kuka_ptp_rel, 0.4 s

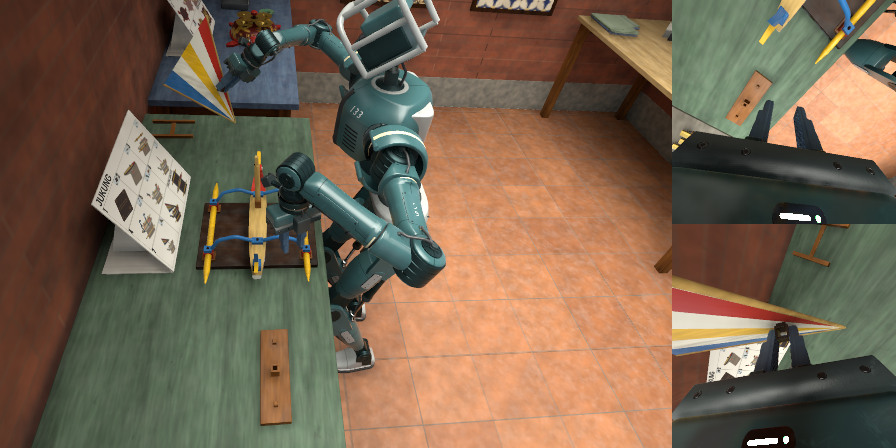R joints 90 70 -75 126 -117 76 -70, 496 -278 291, 69 1 -72, -58 -59 -56, 16. L joints 105 92 -80 124 -76 111 -30, 300 399 281, 0 0 -100, -90 -44 0, 30. Torso joints 397. Base. Camera 351 1112 1062, -14 -70 -70, -99 11 9

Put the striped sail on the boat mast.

R: PTP_REL {A1 2.14, A2 -2.83, A3 -0.35, A4 2.32, A5 0.93, A6 3.55, A7 -11.63}
R: GRIP(0.3)
